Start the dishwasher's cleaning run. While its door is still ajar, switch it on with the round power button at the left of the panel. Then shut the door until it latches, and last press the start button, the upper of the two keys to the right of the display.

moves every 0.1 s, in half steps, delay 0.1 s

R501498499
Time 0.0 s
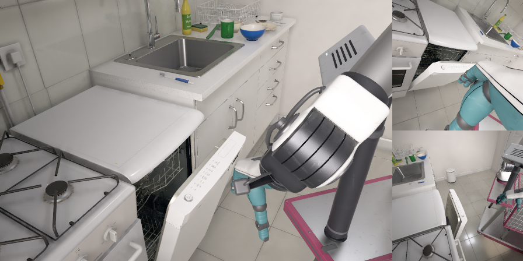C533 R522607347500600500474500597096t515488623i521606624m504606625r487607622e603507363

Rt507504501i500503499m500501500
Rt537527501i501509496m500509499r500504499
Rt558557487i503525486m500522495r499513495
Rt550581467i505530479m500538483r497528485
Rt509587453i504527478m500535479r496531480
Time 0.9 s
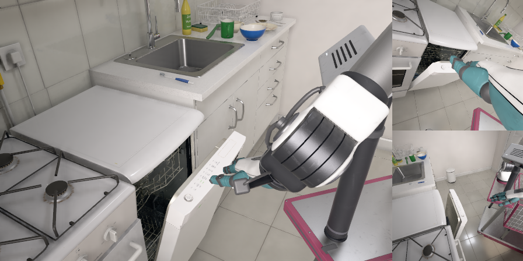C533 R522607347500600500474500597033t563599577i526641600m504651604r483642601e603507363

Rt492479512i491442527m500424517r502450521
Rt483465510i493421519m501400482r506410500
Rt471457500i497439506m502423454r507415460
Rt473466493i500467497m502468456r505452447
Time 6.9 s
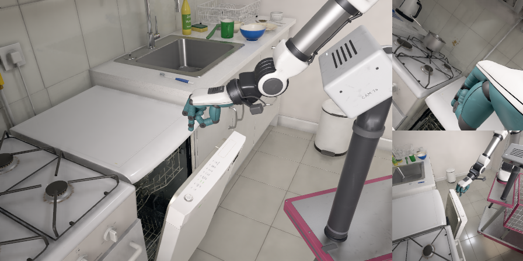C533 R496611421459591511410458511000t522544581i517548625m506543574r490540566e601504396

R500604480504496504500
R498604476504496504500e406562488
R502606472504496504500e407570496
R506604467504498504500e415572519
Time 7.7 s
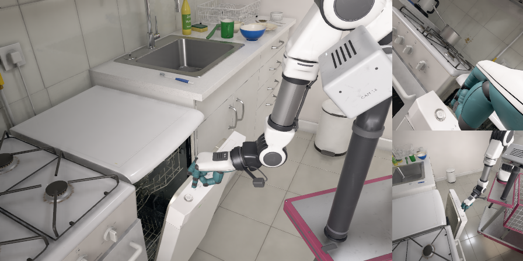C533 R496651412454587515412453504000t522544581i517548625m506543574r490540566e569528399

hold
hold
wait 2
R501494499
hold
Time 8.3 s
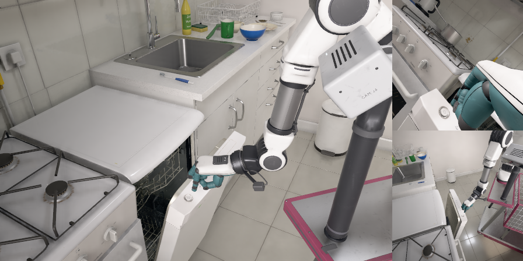C533 R496653411453587514412453504000t522544581i517548625m506543574r490540566e568529399

hold
hold
R492504503
R480510509
R482518507
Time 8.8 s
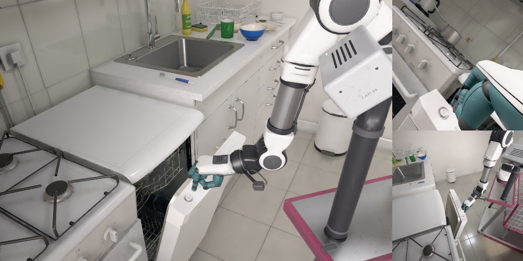C533 R496653412453587514412452504000t522544581i517548625m506543574r490540566e567529399

R490522504
R494522503
R493520504
R494514503
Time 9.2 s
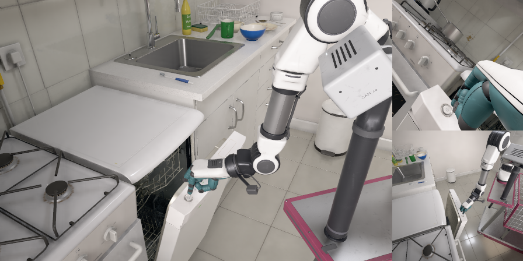C533 R493658413454587514412453504000t522544581i517548625m506543574r490540566e564533401

R497510503
R499504501
R500502500
R500502500
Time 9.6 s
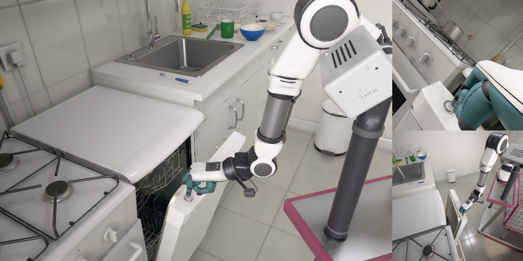C533 R491661414454587514412453504000t522544581i517548625m506543574r490540566e562536402

R500502500
R500502500
R500502500
hold
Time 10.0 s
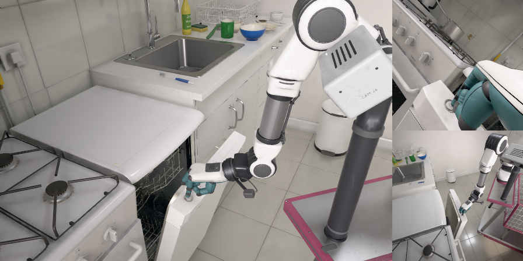C533 R491661414453587514412452504000t522544581i517548625m506543574r490540566e561537402

hold
R503488500
R506478497
R510470496499502501500
R518468498497504500500
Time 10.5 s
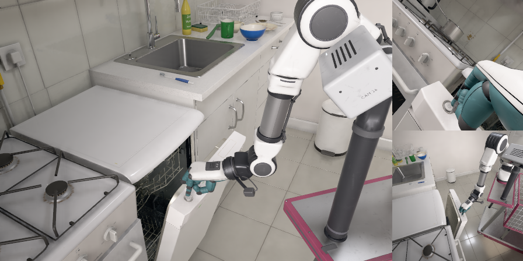C533 R492660414453587514412453504000t522544581i517548625m506543574r490540566e562535402

R537478508497508497500
R554492516497512497500
R564502520496512499500
R565502519494512497500e509492506
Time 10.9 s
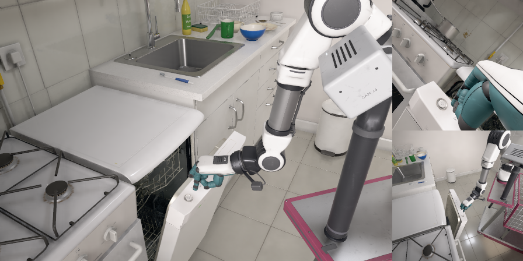C533 R499656416455588515412453510000t522544581i517548625m506543574r490540566e566530402

R565506521496514496500
R561510523496514496500
R558518526494514497500
R557526527493516496500
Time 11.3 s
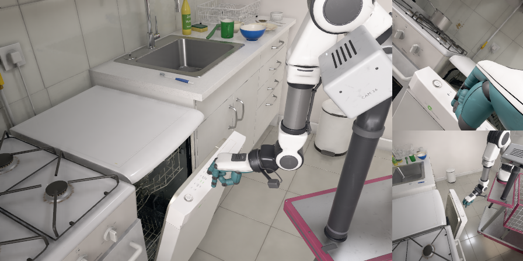C533 R512658421458589516412456519000t522544581i517548625m506543574r490540566e568529404

R550534529494514494500
R540542530496514496500
R525552532494514497500
R506558528496512499500
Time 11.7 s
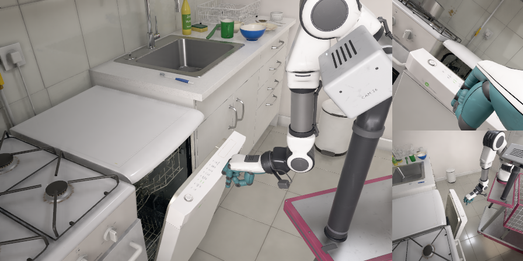C533 R522665427462591516414459530000t522544581i517548625m506543574r490540566e564534409

R495558526497510497500
R492556520497508497500
R492548517e473548510
R496534513500502500500
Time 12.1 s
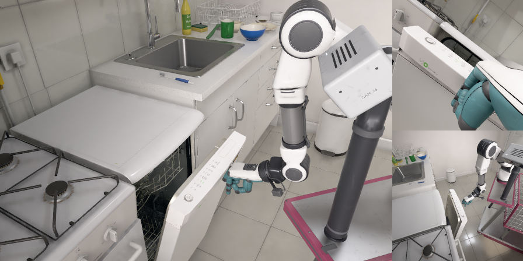C533 R522678433465592516416462538000t522544581i517548625m506543574r490540566e557546414

R497518506
R500504503
hold
hold
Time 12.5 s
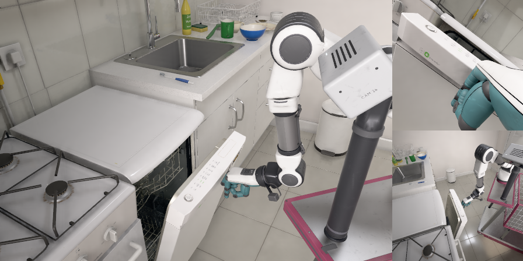C533 R522683435465592516416462539000t522544581i517548625m506543574r490540566e555551415

R494496500
R486496503500502497500
R483494506
R483490509500500500500
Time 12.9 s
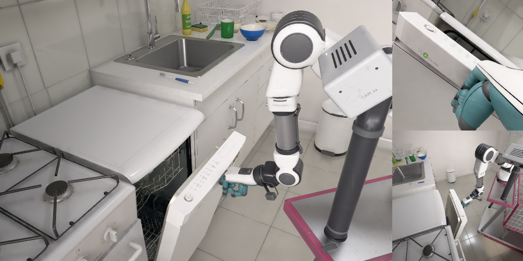C533 R520682435467593516416463540000t522544581i517548625m506543574r490540566e555551415

R478484515501500504500m500501501
R469482518
R464482520
R461484523503500503500m500501502
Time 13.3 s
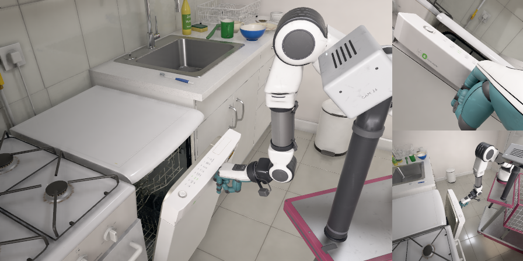C533 R515680438465592517417461540000t522544581i517548625m506543573r490540566e556549416

R457482525501500504500
R454480525501500504500m500501502
R452480526m500502501
R452484526501500504500
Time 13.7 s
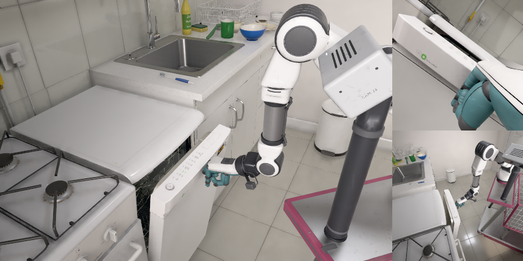C533 R505677444463591518418459539000t522544581i517548625m506543575r490540566e557548417

R452484526
R452486526501500504500
R457488525
R462490522503500503500
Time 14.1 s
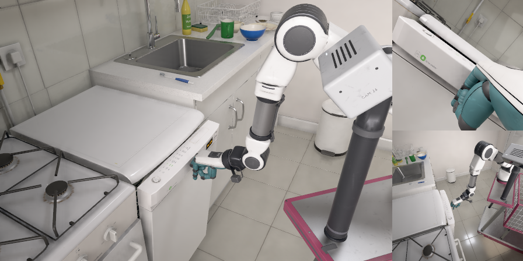C533 R495675450460590519419456539000t522544581i517548625m506544575r490540566e558548418

R465488519m500500501
R466488515
R472490512500498503500
R475494512
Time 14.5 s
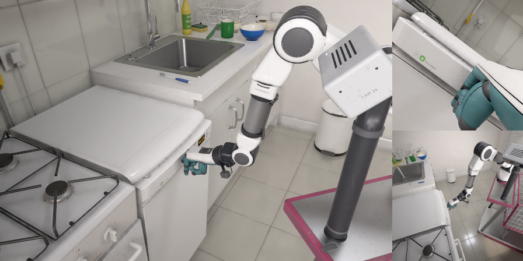C533 R488673454459589519419455538000t522544581i517548625m506544575r490540566e557549419

R480496512501500501500
R485494510
R489496509
R492496509m500500499
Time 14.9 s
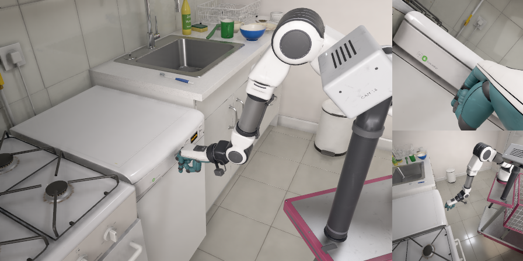C533 R483672456458589520420454538000t522544581i517548625m506544575r490540566e557550420

R492498506m500499499e496506499
R493496504500500503500e496506496
R496496501e497504497
R500496500e499502501
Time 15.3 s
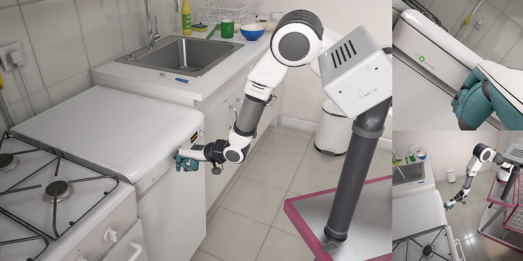C533 R481673458458588520420453538000t522544581i517548625m506543574r490540566e556551420

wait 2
R500496500
hold
R496496501
R494498503
Rm500501501
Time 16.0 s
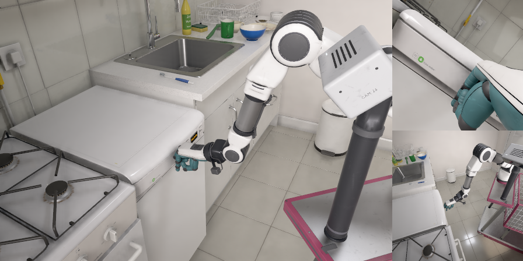C533 R481672458457588520420453538000t522544581i517548625m506542573r490540566e556552420

hold
Rm500502502
hold
R500498500
R507498496m500503502
R518496493m500503503
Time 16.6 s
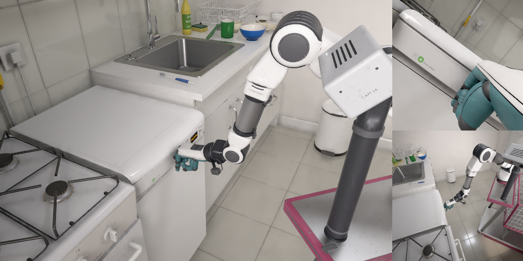C533 R481672458457588520421452538000t522544581i517548625m506543573r490540566e556552420

R530494495501500504500m500502502
R535490504506500511500m500499500
R544490512510500518500
R553488517512500525500m500499499
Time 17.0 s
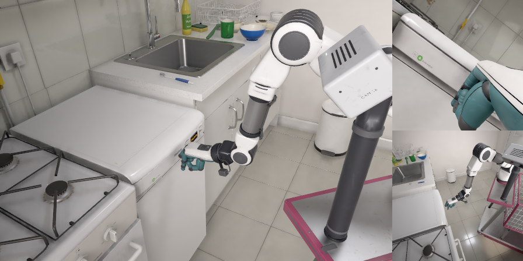C533 R487671458452585523423447536000t522544581i517548625m506545575r490540566e557551421

R553486526513502529500
R547484532513502529500
R542484540515500528500
R536486546515500528500
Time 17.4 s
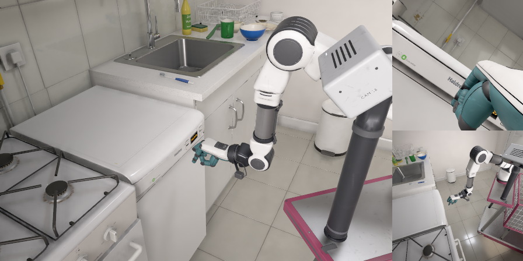C533 R497668464437571531436430531000t522544581i517548625m506544575r490540566e556556427

R532488553513500529500
R531490555513500529500
R528490555515502531500e499560541
R525488555515502531500
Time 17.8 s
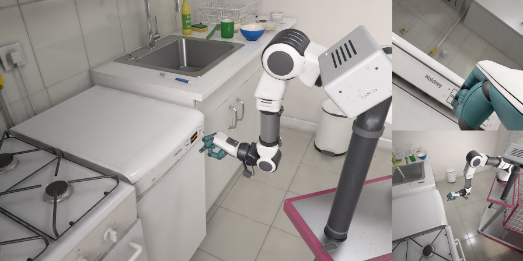C533 R503665476425554537451416523000t522544581i517548625m506544575r490540566e556566436

R525490552515500531500
R528490549515500528500
R522494538512502522500
R516494529509502517500
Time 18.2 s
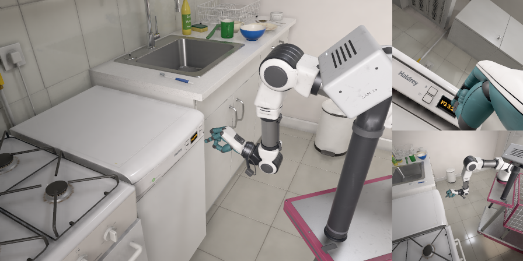C533 R508663487416534542470406515000t522544581i517548625m506544575r490540566e557578445

R513498524506500514500e513530529
R513504521503500511500e558522584
R510498532506500514500e591520619
R505488552510500518500e581532598
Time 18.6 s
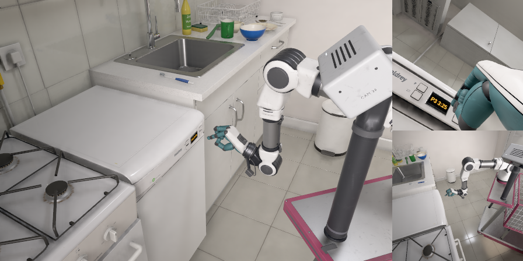C533 R511663492414524544479403512000t522544581i517548625m506544575r490540566e562584454

R497490555510500518500e551538557
R491496544507500513500
R492496528
R495496511
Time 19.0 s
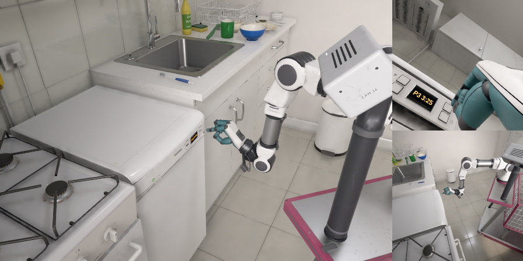C533 R509662502412512546489401505000t522544581i517548625m506544575r490540566e574590468

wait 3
R501498499
R499498499
R492498500
R483498500
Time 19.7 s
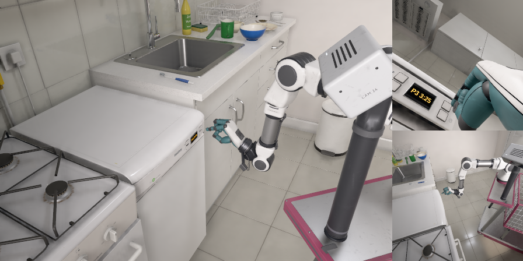C533 R509662503412512546489401505000t522544581i517548625m506544575r490540566e575591469

R480498503
R485500505
R489498506
R492498506
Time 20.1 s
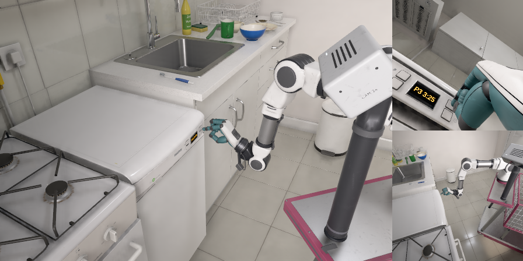C533 R505662504412512545489401505000t522544581i517548625m506544575r490540566e574592468

R493498504
R494498503
R493498502
R492498503
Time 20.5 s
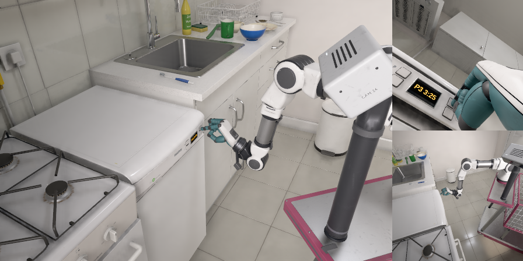C533 R504662505412512545489401505000t522544581i517547624m506544575r490540566e574592468

hold
R492500503500500500500i500502501
hold
hold
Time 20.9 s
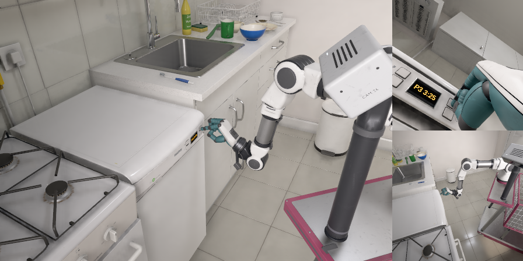C533 R504662505412512545490401505000t522544581i517547624m506544575r490540566e574593468

R496500499
R501500496
R508498491i499502501
R515496487
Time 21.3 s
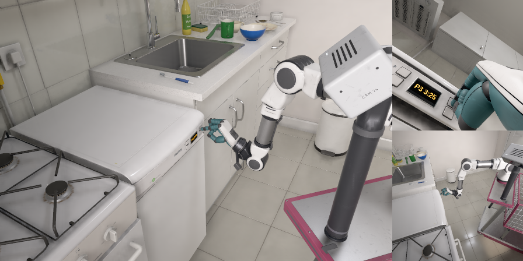C533 R504662505412512545490401505000t522544581i518547624m506544575r490540566e574593468

R520496486
R522498485i500499500
R515498490
hold
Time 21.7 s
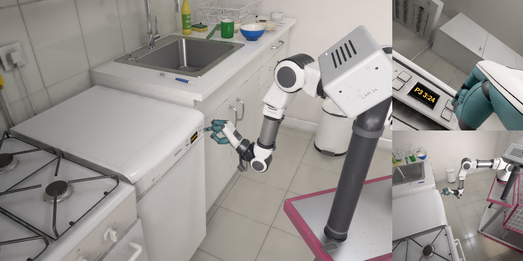C533 R508662503412512546489401505000t522544581i517549625m506544575r490540566e574592468

hold
R513492490497500494500
R528486480494500489500
R545478474490502482500
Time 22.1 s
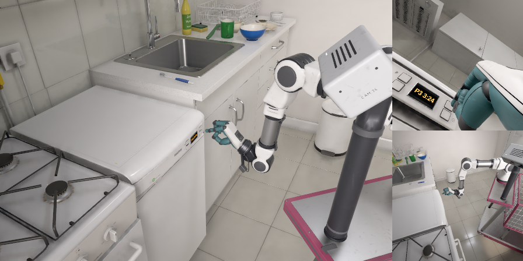C533 R509662502412513545488401506000t522544581i517547624m506544575r490540566e574590469

R553472471487504476500
R556460468485504472500
R553452465485502472500
R550448465485502472500
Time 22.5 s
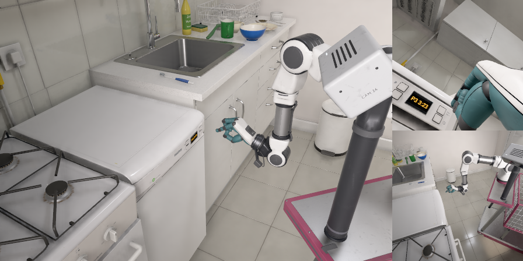C533 R520658496417531545473405515000t522544581i517547624m506544575r490540566e577574467

R549446467485502472500
R549442469484502471500
R545444474485502472500
R536448480488502478500
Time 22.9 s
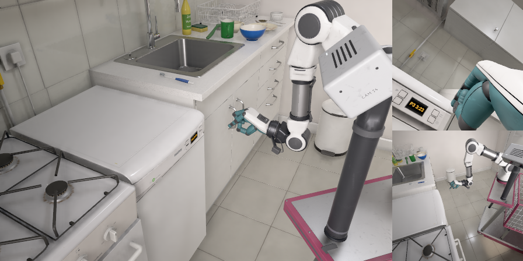C533 R530648489426552542454415526000t522544581i517547624m506544575r490540566e584550460

R527458487491502483500
R514476494
hold
hold
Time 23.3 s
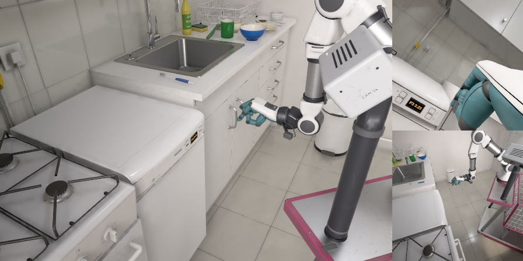C533 R537640486434564539445423532000t522544581i517547624m506544575r490540566e591534453

hold
R500496497
hold
Rt499500502i499504501
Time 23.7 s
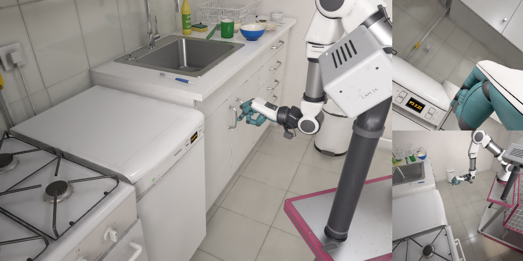C533 R537640486434564539445423532000t522544581i517547624m506544575r490540566e591534453

Rt499499516i499516504m499500511r500499505
Rt496482537i500538504m498509531r499501524
Rt495454540i502545501m498537546r498527550
Rt496450525i503538497m498559536r498555549
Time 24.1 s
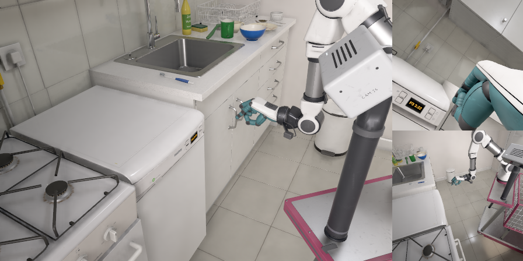C533 R537640486434564539445423532000t520542599i516563628m506544589r490538575e591534453

Rt498463506i504523496m500551517r498563527
Rt499483498i503517496m500525502
Rt499493499m500509500r500518498
Rm500504500
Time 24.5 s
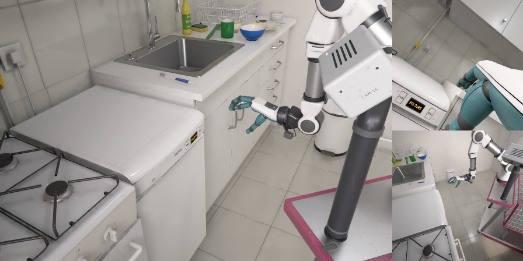C533 R537640486434564539445423532094t516491624i520598627m504603625r487601623e591534453

Rt500499500
hold
hold
hold
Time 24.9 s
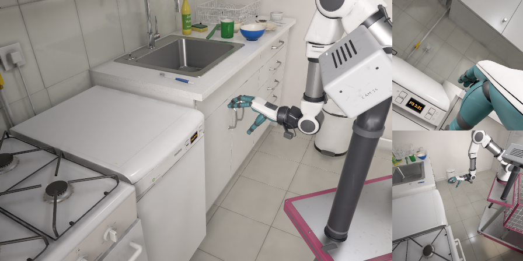C533 R537640486434564539445423532096t515488623i521606624m504606625r488606622e591534453

hold
hold
hold
hold
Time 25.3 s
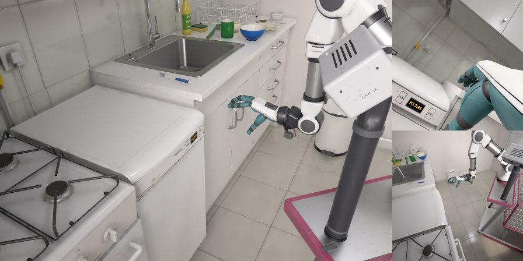C533 R537640486434564539445423532096t515488623i521606624m504606625r488606622e591534453

hold
hold
hold
hold
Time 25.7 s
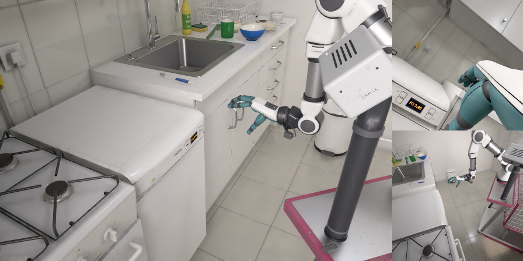C533 R537640486434564539445423532096t515488623i521606624m504606625r488606622e591534453

hold
hold
hold
hold
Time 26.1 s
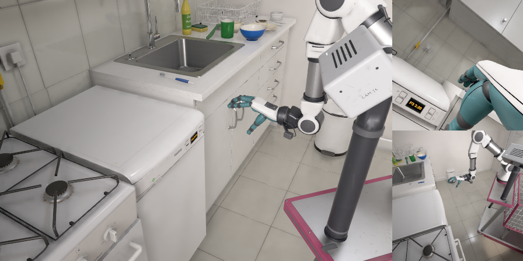C533 R537640486434564539445423532096t515488623i521606624m504606625r488606622e591534453

hold
hold
hold
hold
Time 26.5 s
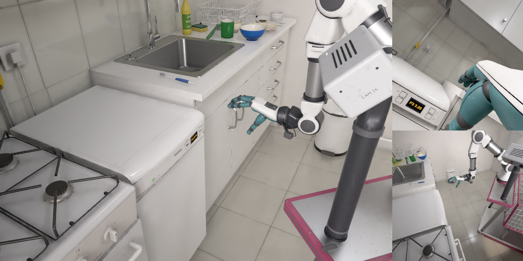C533 R537640486434564539445423532096t515488623i521606624m504606625r488606622e591534453

done
